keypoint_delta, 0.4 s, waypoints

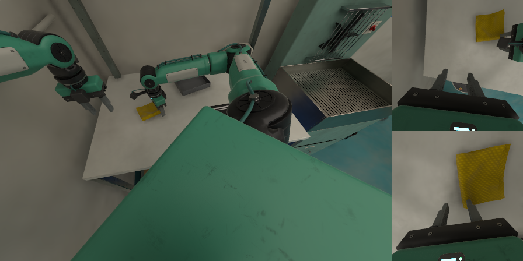R -191 548 473, 1 100 0, -56 0 83, 45. L -348 368 324, 0 100 0, 97 0 24, 50. Camera 585, 0 85 53, 100 0 0

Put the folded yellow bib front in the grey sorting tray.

R497511506498500499498500499 L500500500
